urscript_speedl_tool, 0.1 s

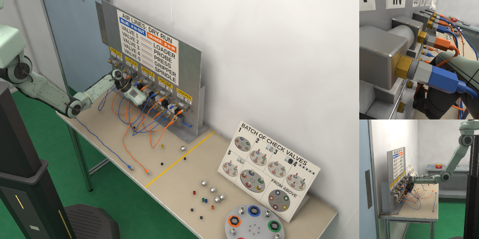R -193 1401 1542, 30 93 22, 68 -5 -73, 0, tips 19 44 128, 24 68 132, 8 54 76, -13 52 68. Base. Camera 1464, 0 70 71, 100 0 0

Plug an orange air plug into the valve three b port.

speedl(in_tool([-0.012, 0.000, -0.004, 0.00, 0.00, 0.00]), a=5)
rq_move(255)
set_thumb([0.000, 0.000, 0.000])
set_index([0.000, 0.000, 0.000])
set_middle([0.000, 0.000, 0.000])
set_ring([0.000, 0.000, 0.000])
set_base([0.000, 0.000, 0.00])
